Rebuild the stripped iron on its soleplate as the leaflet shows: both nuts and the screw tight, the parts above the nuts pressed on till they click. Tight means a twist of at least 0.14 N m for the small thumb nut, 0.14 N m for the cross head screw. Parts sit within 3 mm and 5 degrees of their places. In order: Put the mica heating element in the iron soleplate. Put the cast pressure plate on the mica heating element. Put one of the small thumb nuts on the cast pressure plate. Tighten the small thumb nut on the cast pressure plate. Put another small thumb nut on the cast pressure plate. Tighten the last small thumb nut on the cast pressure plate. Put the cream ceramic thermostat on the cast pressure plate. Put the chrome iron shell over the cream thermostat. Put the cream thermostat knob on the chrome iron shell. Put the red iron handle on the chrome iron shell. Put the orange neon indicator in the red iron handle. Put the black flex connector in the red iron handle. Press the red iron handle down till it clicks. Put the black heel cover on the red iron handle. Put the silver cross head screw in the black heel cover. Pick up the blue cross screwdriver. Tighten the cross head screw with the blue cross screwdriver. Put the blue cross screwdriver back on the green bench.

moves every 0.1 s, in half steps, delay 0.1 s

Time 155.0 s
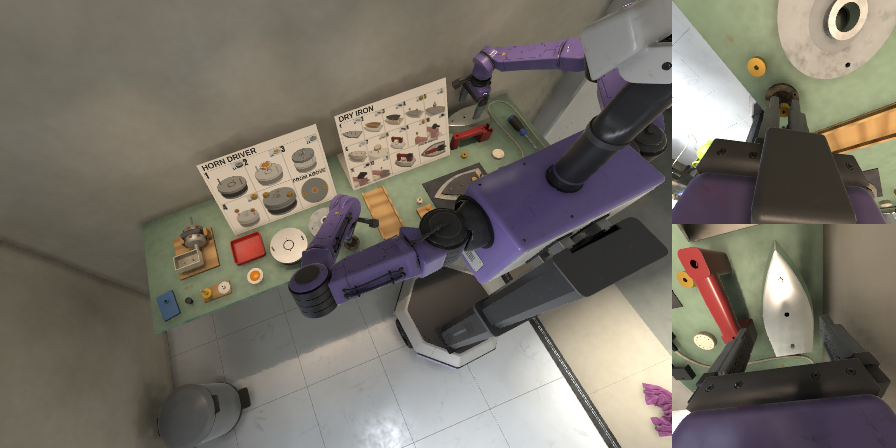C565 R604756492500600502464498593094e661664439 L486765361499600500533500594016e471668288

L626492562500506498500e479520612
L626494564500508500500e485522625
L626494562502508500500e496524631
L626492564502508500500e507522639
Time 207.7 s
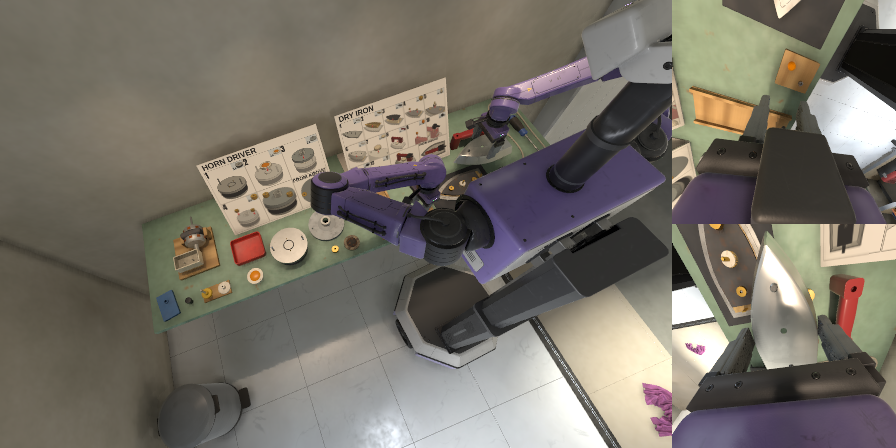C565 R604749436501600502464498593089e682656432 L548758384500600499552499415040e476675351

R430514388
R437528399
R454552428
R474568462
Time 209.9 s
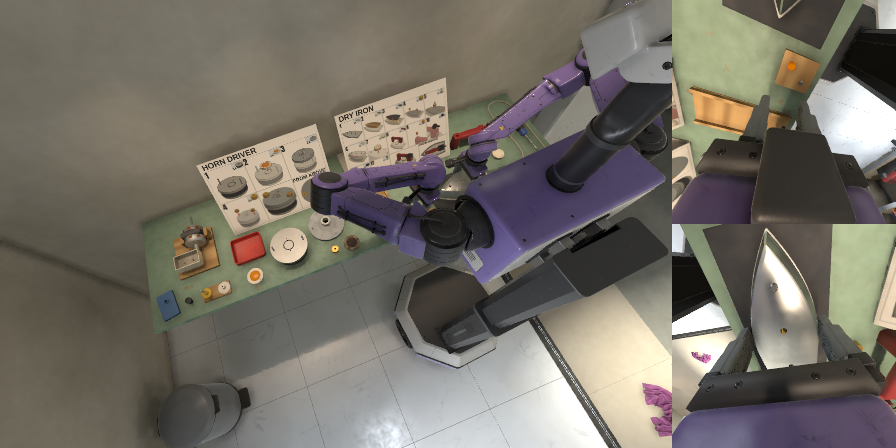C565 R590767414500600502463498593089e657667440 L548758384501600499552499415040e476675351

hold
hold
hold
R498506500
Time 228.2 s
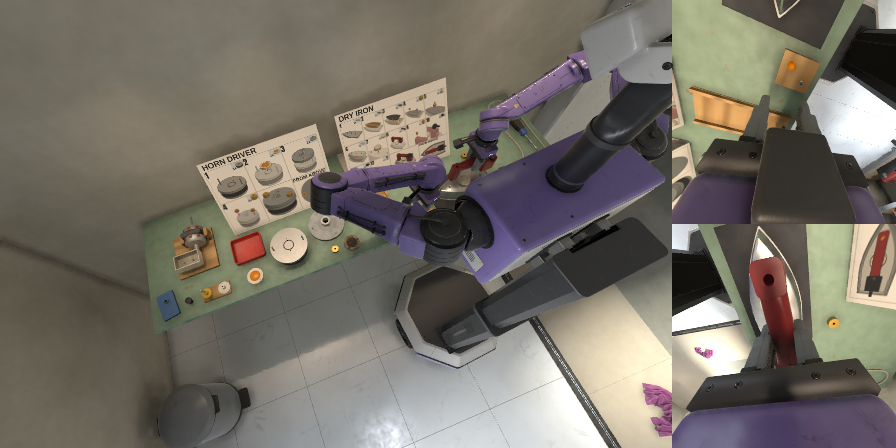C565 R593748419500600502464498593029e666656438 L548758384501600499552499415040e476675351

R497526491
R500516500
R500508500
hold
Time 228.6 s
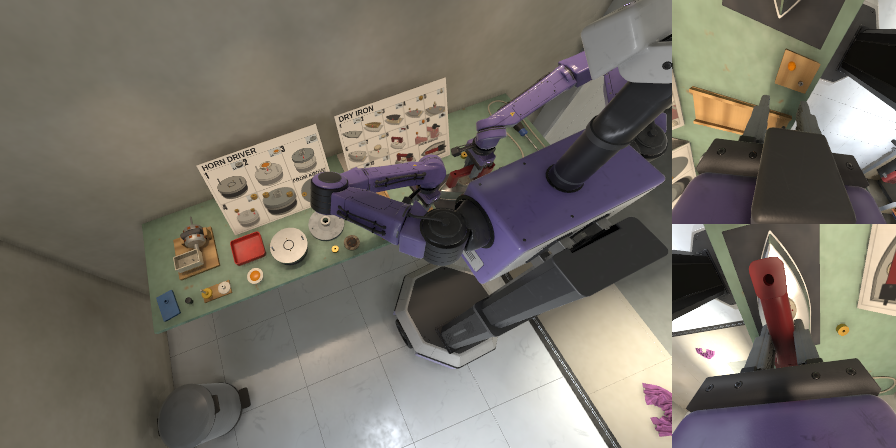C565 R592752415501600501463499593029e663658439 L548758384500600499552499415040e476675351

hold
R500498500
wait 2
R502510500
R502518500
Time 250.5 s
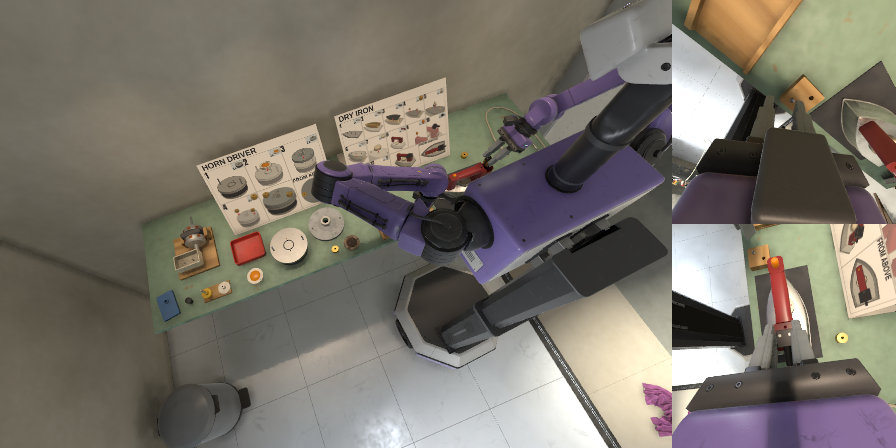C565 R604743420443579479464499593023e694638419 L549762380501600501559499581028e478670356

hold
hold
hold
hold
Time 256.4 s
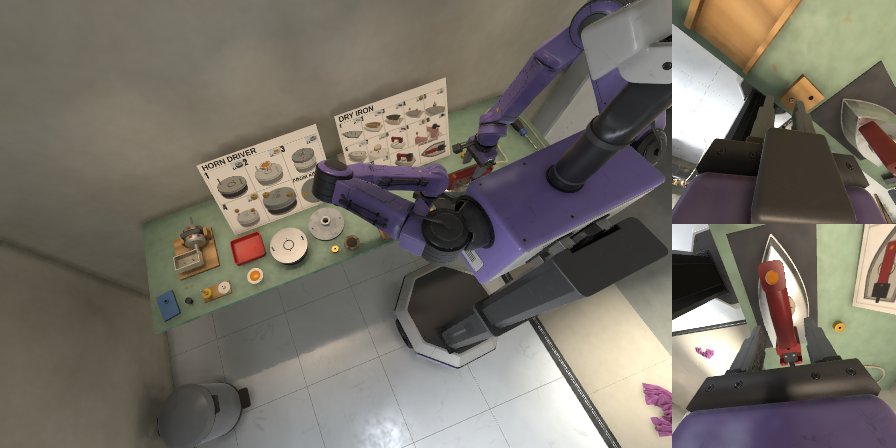C565 R592748415500600502463498593055e616612406 L549762380500600501559499581028e478670356

R504530501
R504540501e475532516
R502540500e475532516
R500530500e480526511
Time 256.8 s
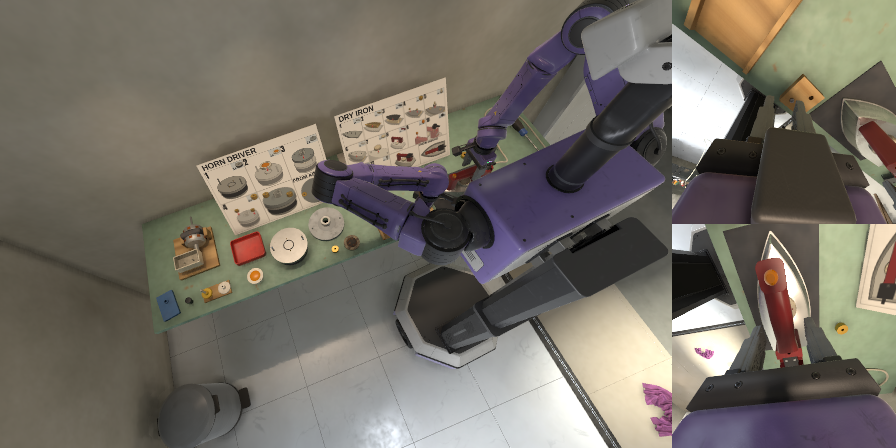C565 R592752415500600502463498593055e613615407 L549762380500600501559499581028e478670356

R502522500e480518501
R500512500500500500500e488510498
Re494504499
hold
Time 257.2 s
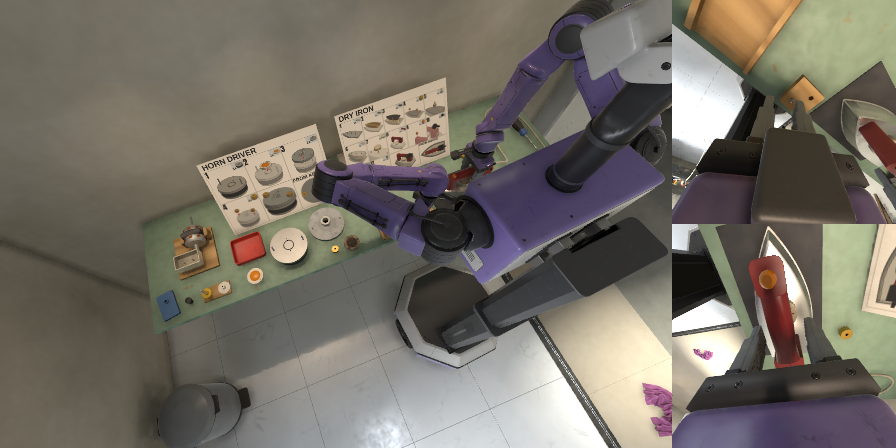C565 R592757415500600502463498593055e610619409 L549762380500600501559499581028e478670356

hold
hold
R500500500500500500460
R500500500500500500460
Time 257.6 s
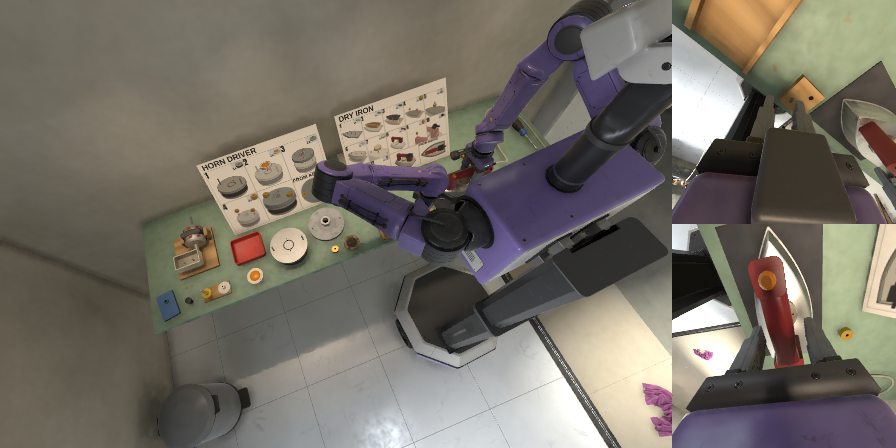C565 R592757415500600502463499593050e610619409 L549762380500600501559499581028e478670356

R500500500500500500466
R500500500
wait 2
R500492500
R500486498
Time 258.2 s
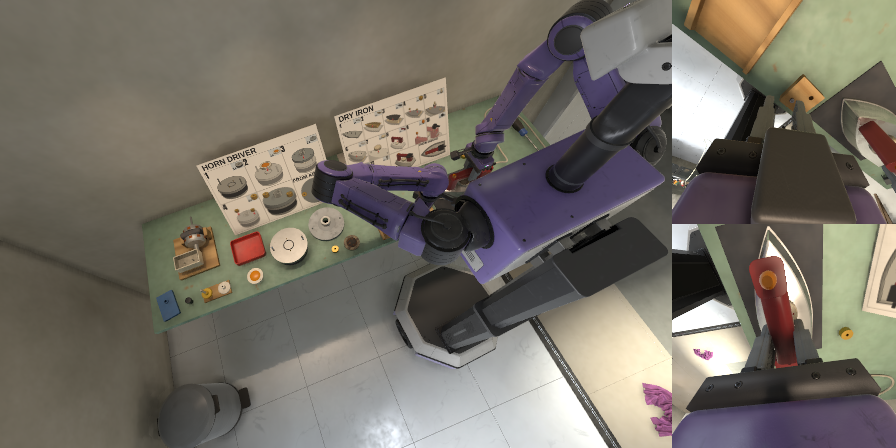C565 R592757415500600502463499593029e610619409 L549762380500600501559499581028e478670356

R500478498
R500474498
R500476498
R500476498
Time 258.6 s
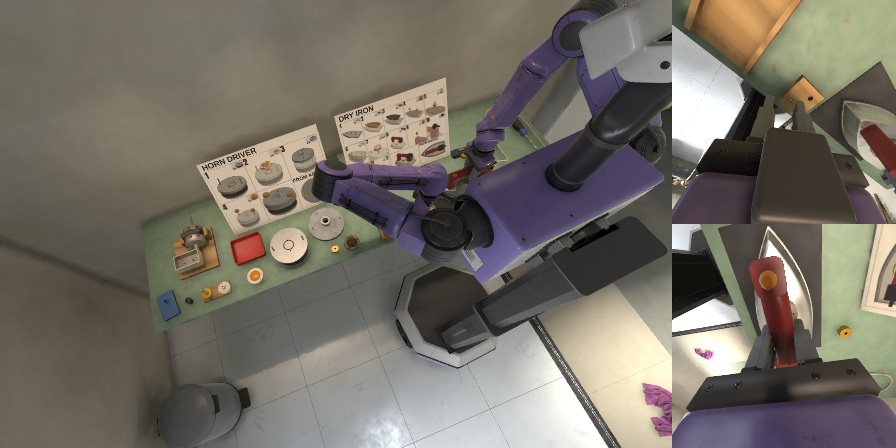C565 R592755415500600501463499593029e612618409 L549762380500600500559499581028e478670356

hold
hold
hold
hold
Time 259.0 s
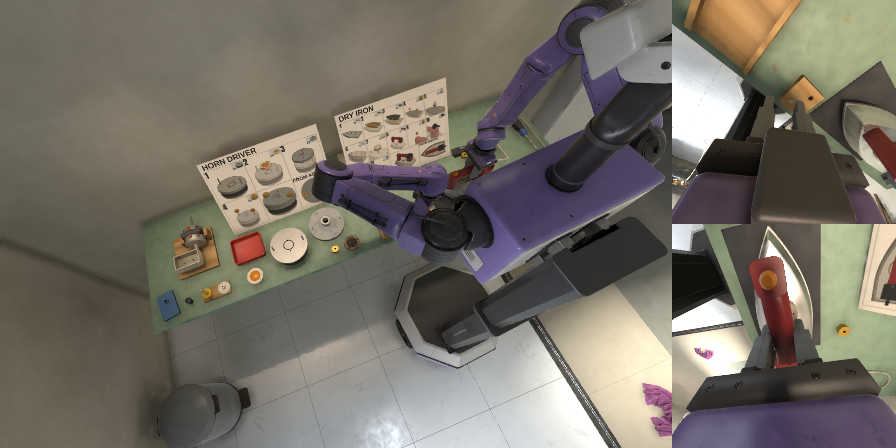C565 R592753415500600501463499593029e614616409 L549762380500600501559499581028e478670356

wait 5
R498492498500498500500
R496492497500494500500
R494492499
hold
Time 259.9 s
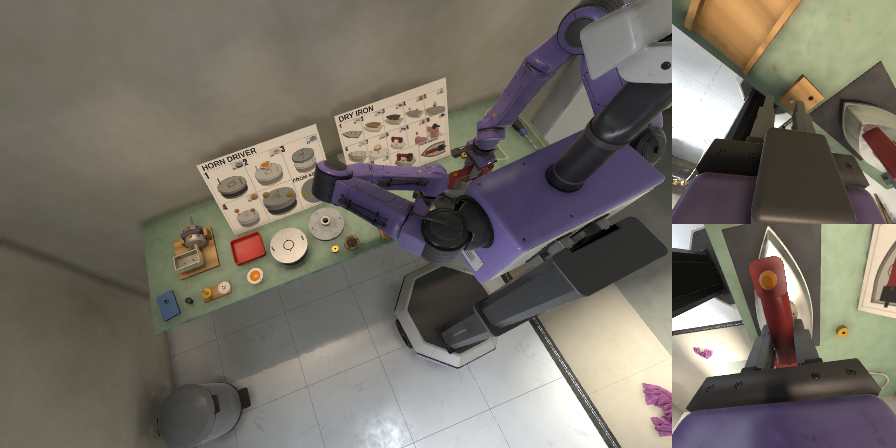C565 R592753415500600501461499592029e614616409 L549762380500600501559499581028e478670356

hold
hold
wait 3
R498490498500498500500
R496490497500494500500
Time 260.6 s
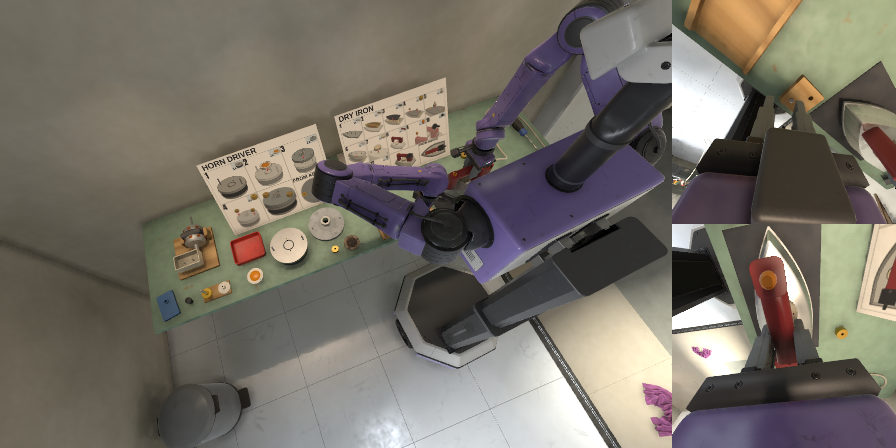C565 R592753415500600501461499592029e614617409 L549762380500600500559499581028e478670356

hold
hold
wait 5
R498492500500498498500
R494492499500494498500
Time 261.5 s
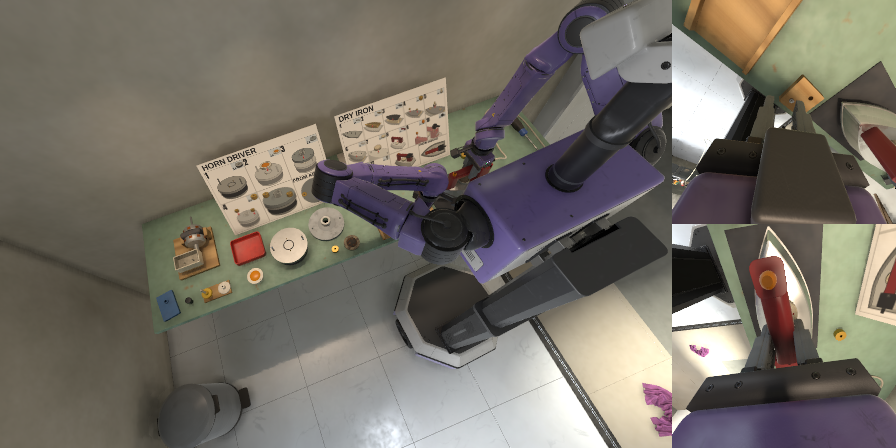C565 R591753415500600501458499591029e614617410 L549762380500600500559499581028e478670356

hold
hold
hold
hold
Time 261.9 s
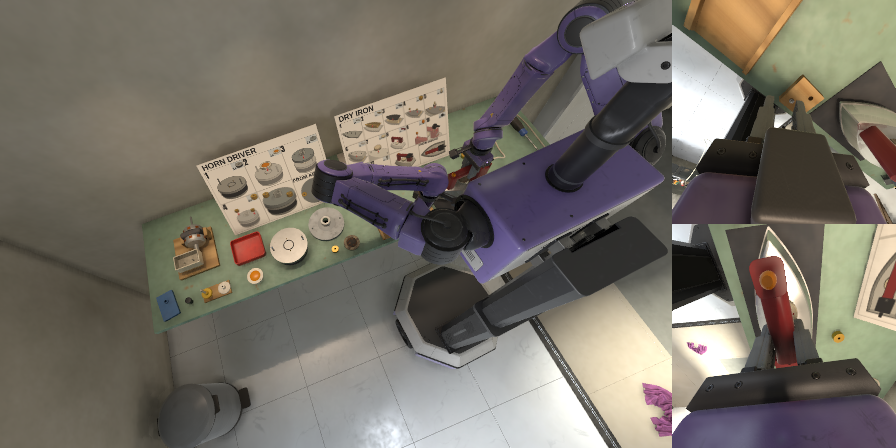C565 R590753415501600501456499590029e614617410 L549762380500600501559499581028e478670356

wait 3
R500492500502496502500
R500492500502492502500
hold
hold
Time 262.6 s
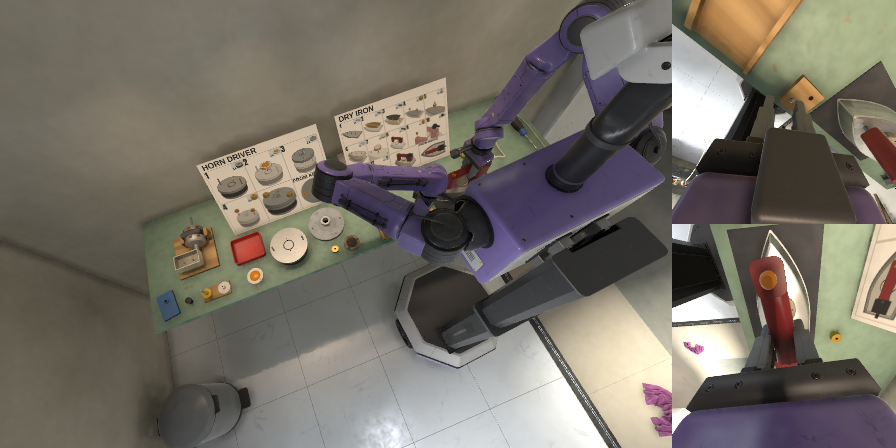C565 R590752415499600502453498588029e615616410 L549762380500600501559499581028e478670356

hold
hold
hold
hold
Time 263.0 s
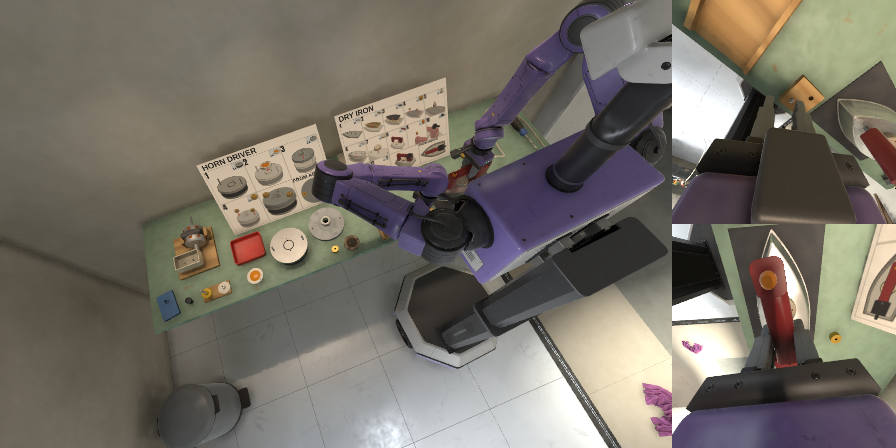C565 R590753415500600502453498588029e615616410 L549762380500600501559499581028e478670356

hold
R500502498502504500500
R500506498502506500500
hold
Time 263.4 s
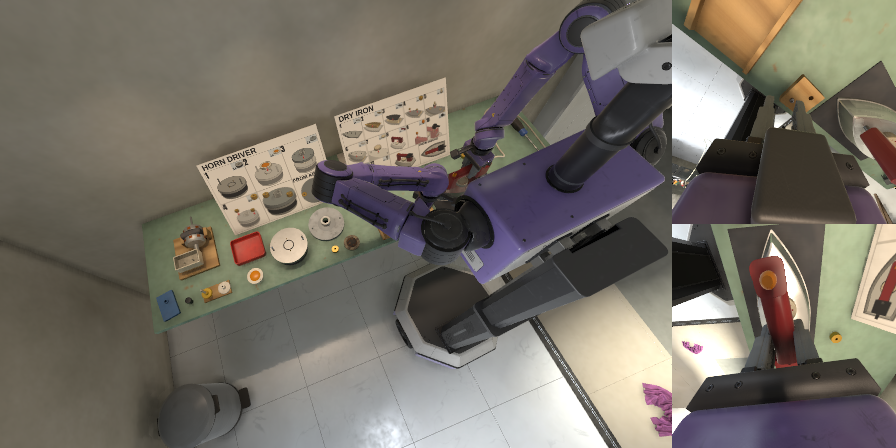C565 R590753415499600502454498589029e614616409 L549762380500600501559499581028e478670356

hold
hold
R502498500
hold
hold
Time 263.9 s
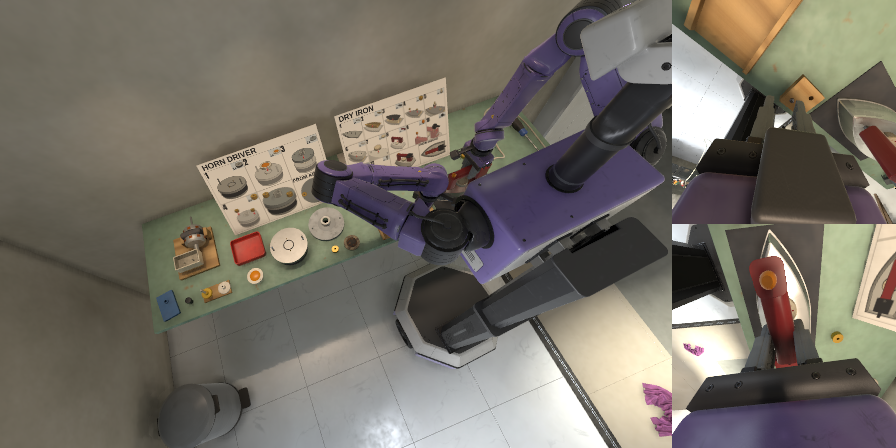C565 R590753415499600503455497589029e613617408 L549762380500600501559499581028e478670356

hold
R500510500498502500500
R502518500
R502518500
R502516502
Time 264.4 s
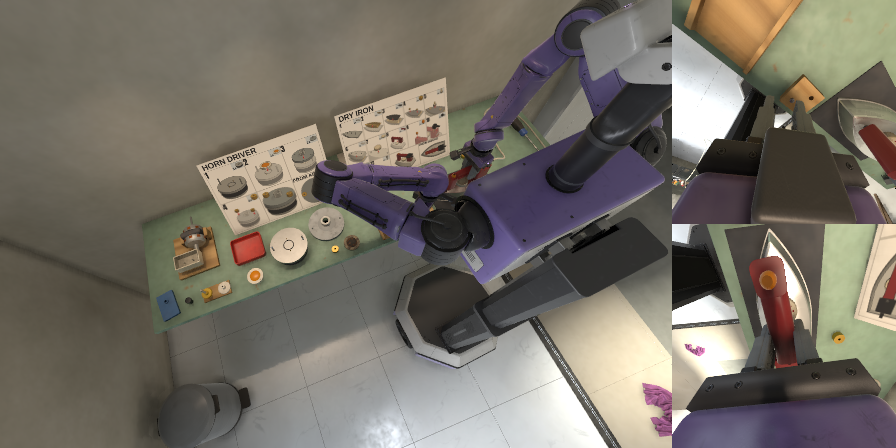C565 R590754415499600502456498590029e612618410 L549762380500600501559499581028e478670356

R502510500500500498500
hold
hold
hold
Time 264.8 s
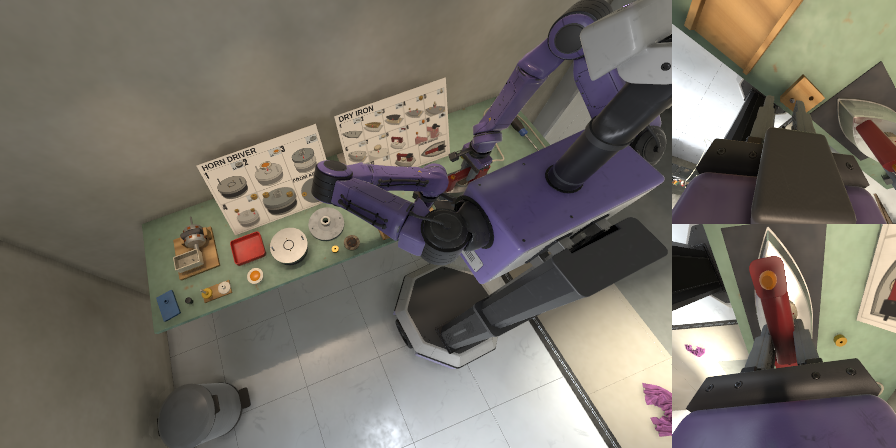C565 R590757415500600502456498590029e611620410 L549762380500600501559499581028e478670356

hold
R502508500
R502516500
R502518500
hold
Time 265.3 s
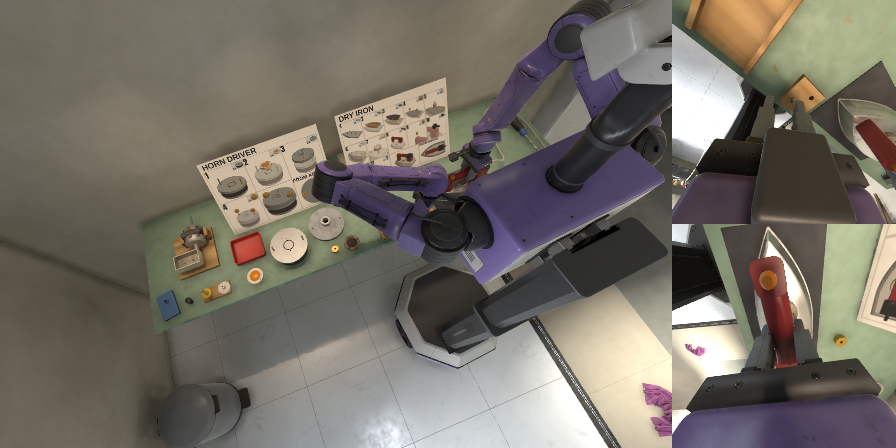C565 R590757415500600502456498590029e611620410 L549762380500600501559499581028e478670356

hold
R502510500
R502502500
hold
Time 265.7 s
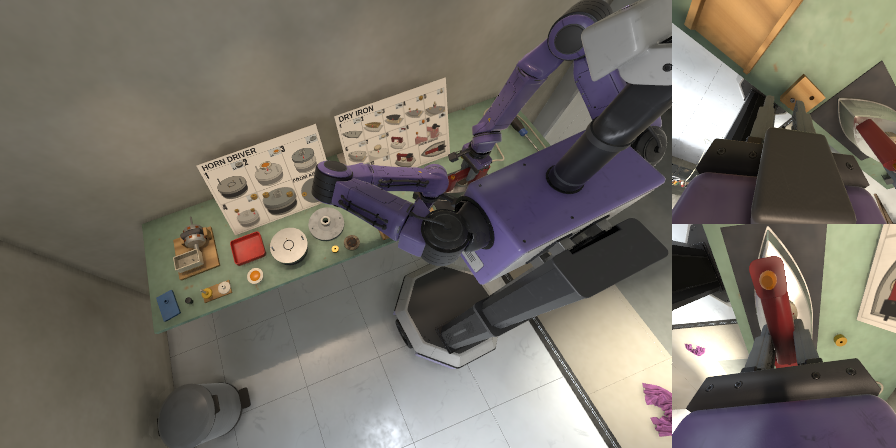C565 R590757415500600502456498590029e611620410 L549762379500600501559499581028e478670356

hold
R502500500
hold
hold
R502502500500500502526
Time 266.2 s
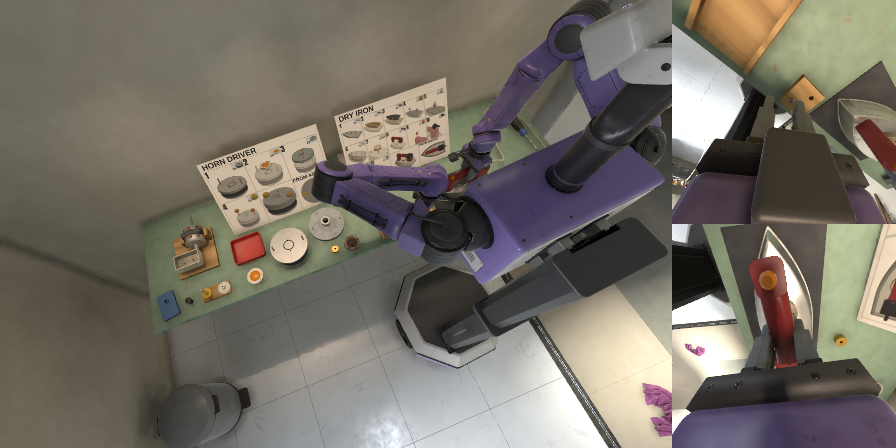C565 R590757415500600502456498590029e610620410 L549762380500600501559499581028e478670356

hold
hold
hold
hold
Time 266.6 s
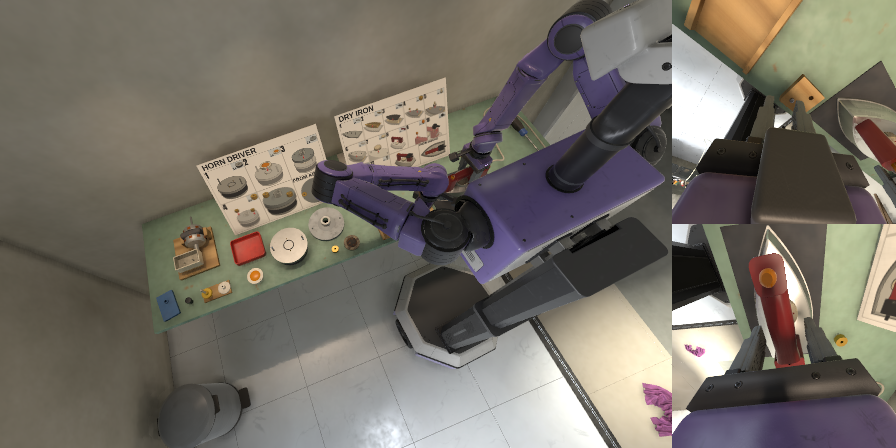C565 R591757415499600502456498590055e610620410 L549762380500600501559499581028e478670356

hold
hold
hold
R500500502
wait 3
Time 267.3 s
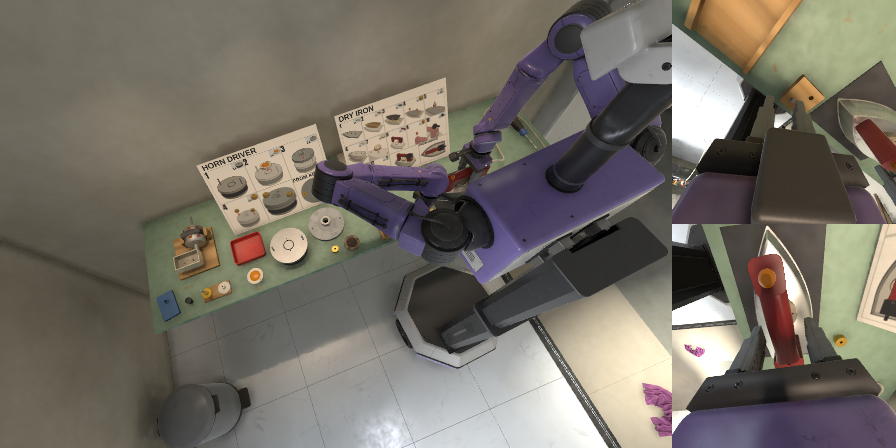C565 R590757415499600502456498590055e610620410 L549762380500600501559499581028e478670356

R502500500500500500460
R502500500500500500460
R500500500500500500460
R500502502500500500490
R500502502500500500490
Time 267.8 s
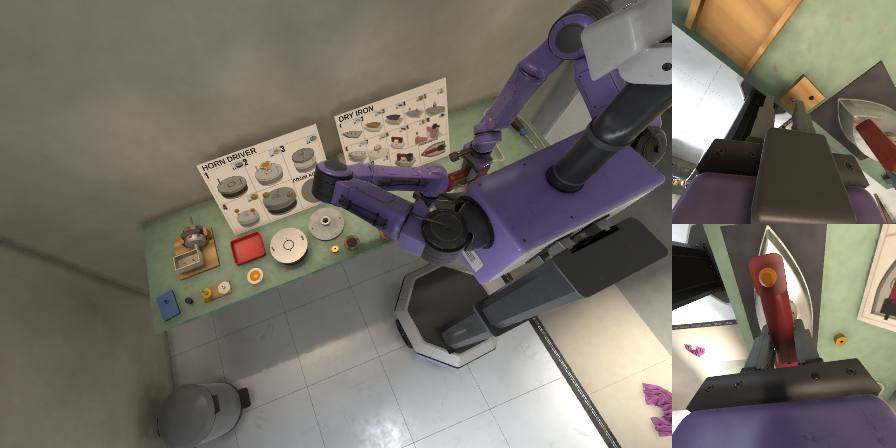C565 R591757415500600502456498590029e611620410 L549762380500600501559499581028e478670356

R500502502500500500490
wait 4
R500500502
R500498502e498498498
Re498498498
hold
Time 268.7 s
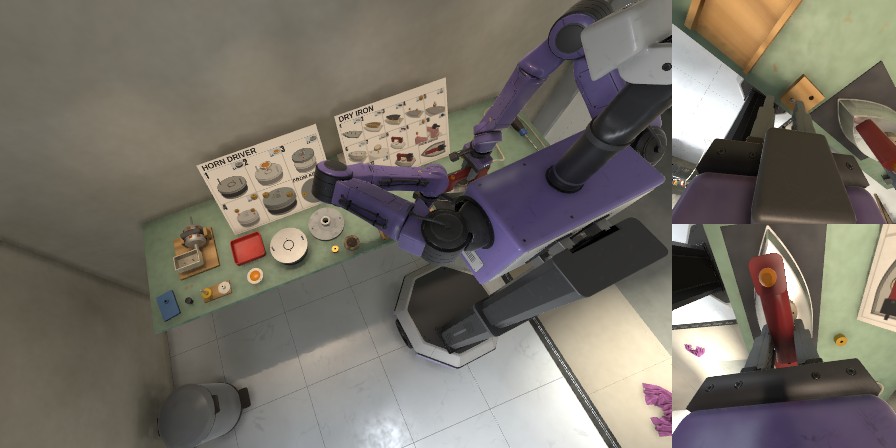C565 R591757415500600502456498590029e611620410 L549762380500600501559499581028e478670356

hold
hold
hold
R500498502500500500525
hold
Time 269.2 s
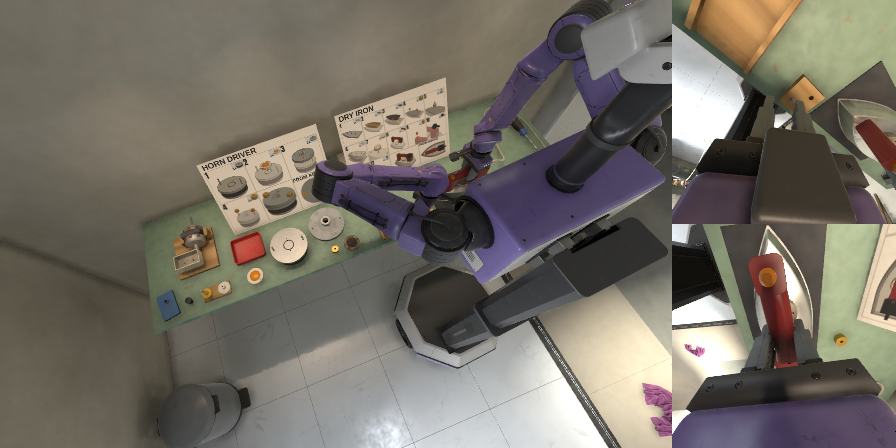C565 R591757415500600502456498590029e610620410 L549762380500600501559499581028e478670356

hold
hold
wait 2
R500478498
R500456500
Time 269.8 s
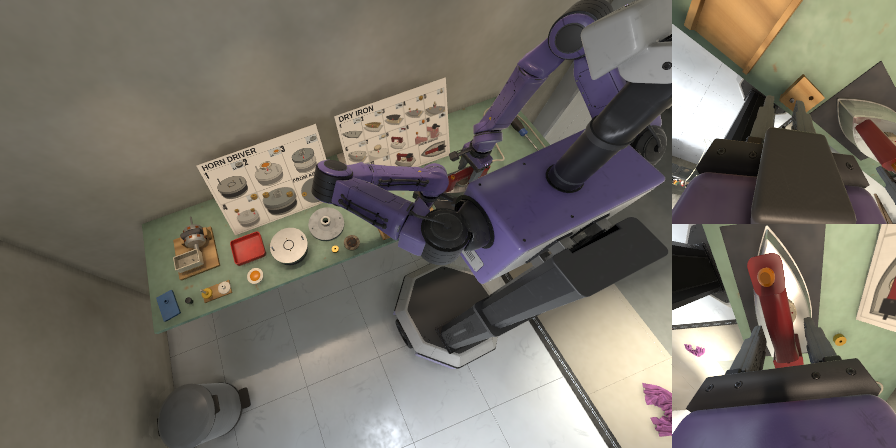C565 R591757415500600502456498590054e611620410 L549762380500600501559499581028e478670356

R508432503
R519424507e582448494
R533436511e580454494
R540456514e567468496
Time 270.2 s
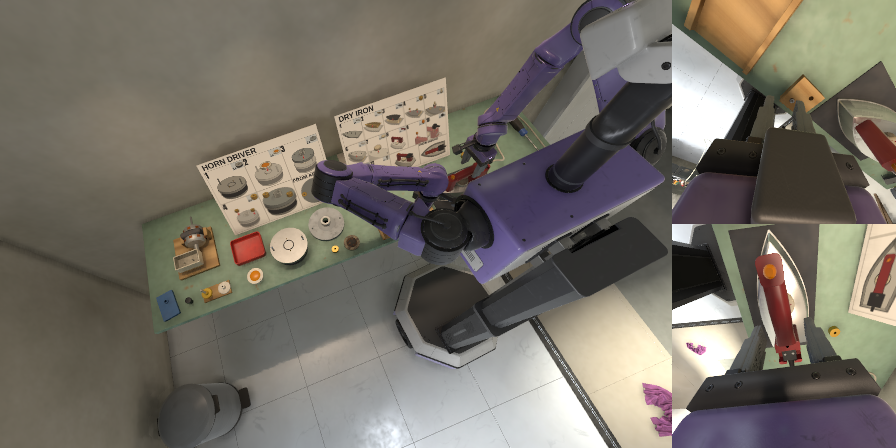C565 R591749416499600502456498590054e621612409 L549762380500600501559499581028e478670356

R538476514
R527488510
R516494504
R506498501
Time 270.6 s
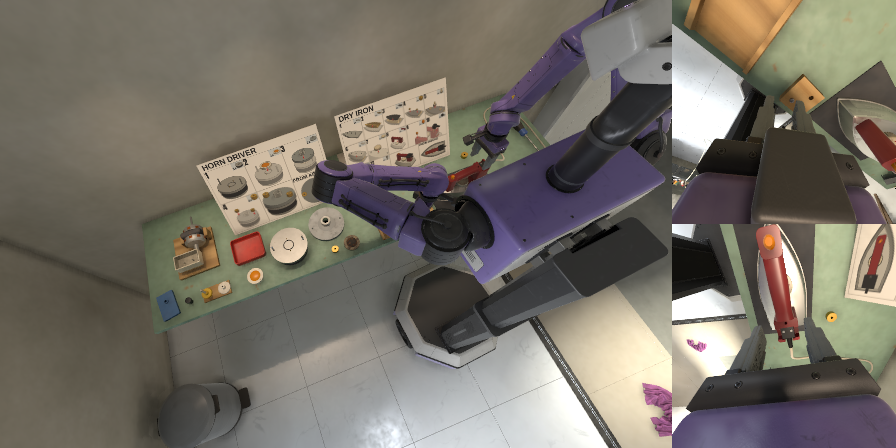C565 R598741418499600502456498590054e631608409 L549762380500600501559499581028e478670356

hold
hold
hold
Re519508519
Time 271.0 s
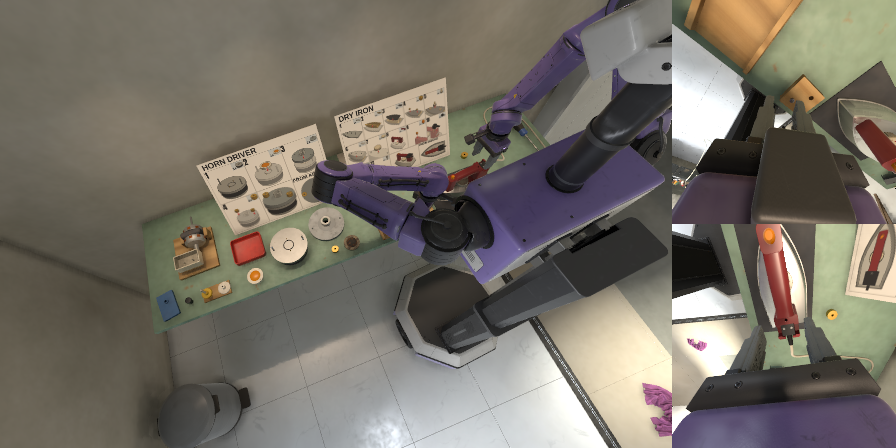C565 R599740418499600502456498590054e632607409 L549762380500600501559499581028e478670356

Re545518537
Re566530555
Re576540558
Re584552561
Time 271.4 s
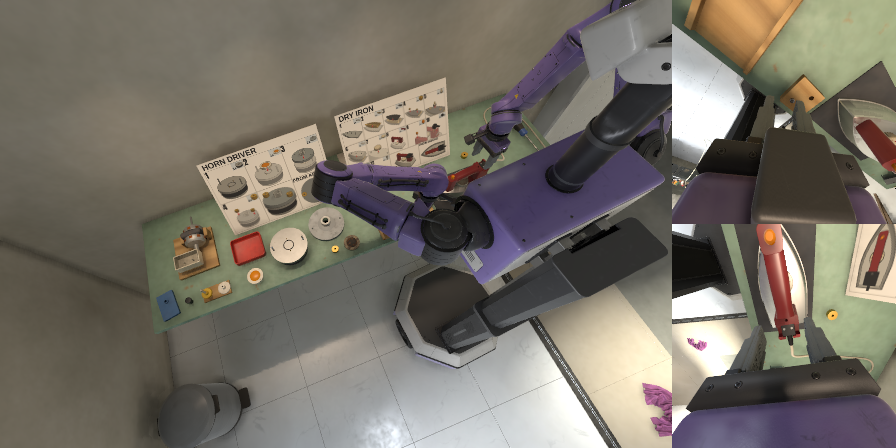C565 R599740418500600502456498590054e638610414 L549762380500600501559499581028e478670356

Re588564560
Re590576558
Re587586552
Re582592545
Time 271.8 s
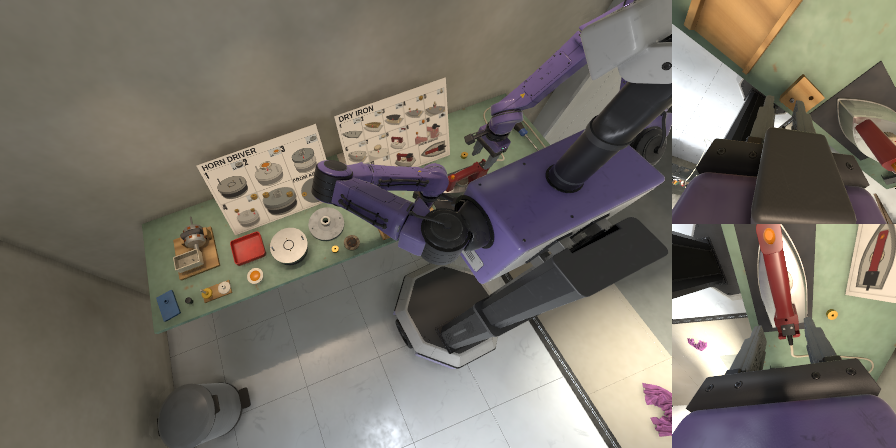C565 R599740418500600502456498590054e653620425 L549762380500600501559499581028e478670356

Re577598536
R500500500e571598527
Re562602520
Re557600513
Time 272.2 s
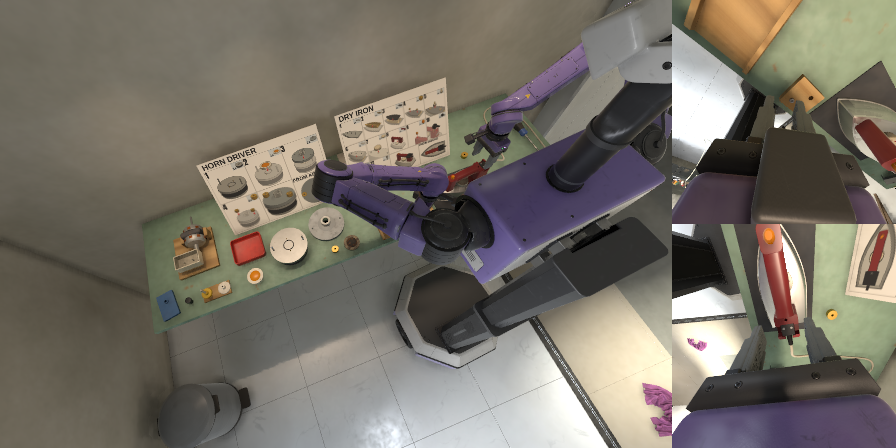C565 R599740418500600502456498590054e667637433 L549762380500600501559499581028e478670356

R500500500e535574507
Re518540503
hold
hold
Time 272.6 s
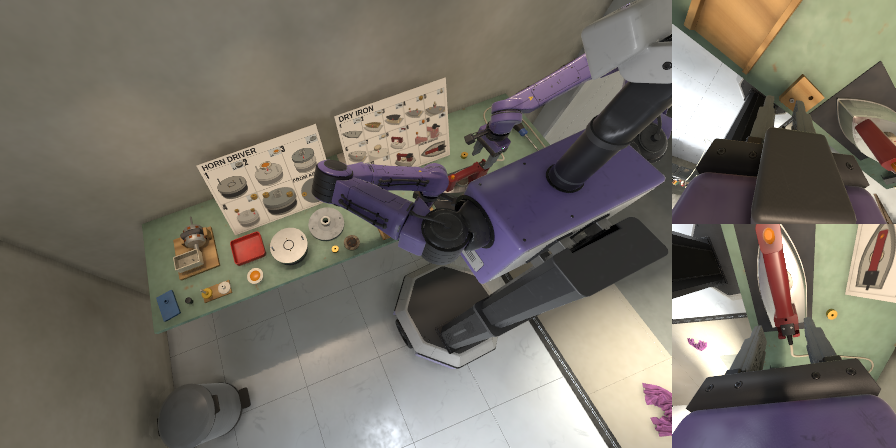C565 R599740418500600502456498590054e675651434 L549762380500600501559499581028e478670356

hold
hold
R516502502500522500513
R532506505500548500500
